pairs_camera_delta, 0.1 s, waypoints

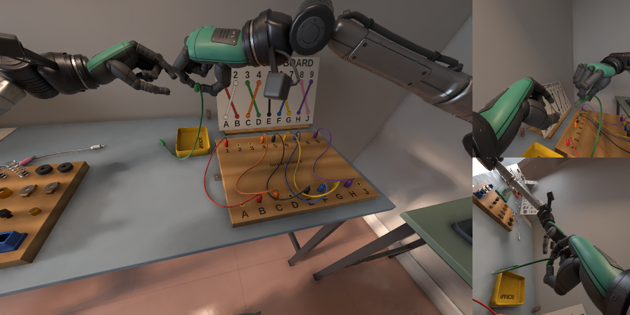R -84 -146 328, -45 25 86, -87 -35 -35, 2, tips 18 33 107, 20 56 109, 6 45 62, -10 43 56, -22 41 51. L -155 -169 353, 83 36 43, -36 93 -7, 12, tips 15 -27 124, 15 -66 125, 6 -43 74, -10 -40 66, -22 -39 59. Base. Camera 1167, 6 -73 -68

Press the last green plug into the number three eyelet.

R: position x=+12 y=+6 z=-5 rotation rx=-4.3 ry=+1.7 rz=+0.2 grip=-2 thumb thumb_x=+0 thumb_y=+8 thumb_z=-4 index index_x=+1 index_y=-11 index_z=-7 middle middle_x=+0 middle_y=+0 middle_z=+0 ring ring_x=+0 ring_y=+0 ring_z=+0 little little_x=+0 little_y=+0 little_z=+0 | L: position x=-11 y=+2 z=+12 rotation rx=-0.6 ry=-3.2 rz=+3.4 grip=+1 thumb thumb_x=+1 thumb_y=+0 thumb_z=-1 index index_x=+0 index_y=+1 index_z=+1 middle middle_x=+0 middle_y=-1 middle_z=+0 ring ring_x=+0 ring_y=+0 ring_z=+0 little little_x=+1 little_y=+0 little_z=-1 | base forward=+0 left=+0 turn_left=+0.0
